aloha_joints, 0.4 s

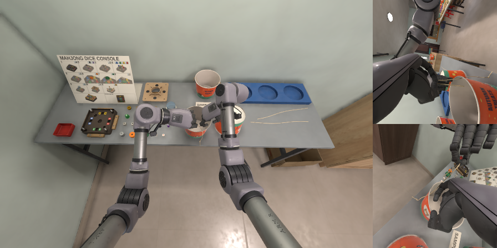R joints 41 -9 73 25 -114 -82, 568 -124 953, 2 -13 -99, -16 98 -13, 12, tips 16 28 108, 23 66 109, 5 43 74, -11 40 66, -27 37 59. L joints 25 -6 84 -122 89 66, 541 -27 1033, 52 -47 -71, 43 87 -25, 0, tips 15 -41 109, 21 -49 109, 5 -45 63, -12 -43 56, -28 -40 51. Torso joints 502. Base. Head 0 62. Camera 224 -1 1596, 47 0 -88, 0 -100 0
[0.443, -0.105, 1.470, -2.138, 1.555, 1.152, 0.00, 0.015, -0.041, 0.109, 0.021, -0.049, 0.109, 0.005, -0.045, 0.063, -0.012, -0.043, 0.056, -0.028, -0.040, 0.051, 0.717, -0.166, 1.283, 0.435, -1.996, -1.435, 0.13, 0.016, 0.028, 0.108, 0.023, 0.066, 0.109, 0.005, 0.043, 0.074, -0.011, 0.040, 0.066, -0.027, 0.037, 0.059, 0.502, 0.000, 0.000, 0.000, 0.001, 1.083]

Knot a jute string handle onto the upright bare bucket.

[0.442, -0.105, 1.470, -2.138, 1.555, 1.152, 0.00, 0.017, -0.048, 0.106, 0.021, -0.043, 0.105, 0.005, -0.045, 0.063, -0.012, -0.044, 0.056, -0.027, -0.040, 0.051, 0.716, -0.166, 1.284, 0.435, -1.997, -1.435, 0.13, 0.016, 0.027, 0.108, 0.023, 0.066, 0.109, 0.005, 0.043, 0.074, -0.012, 0.040, 0.066, -0.027, 0.038, 0.059, 0.502, 0.000, 0.000, 0.181, 0.002, 1.083]
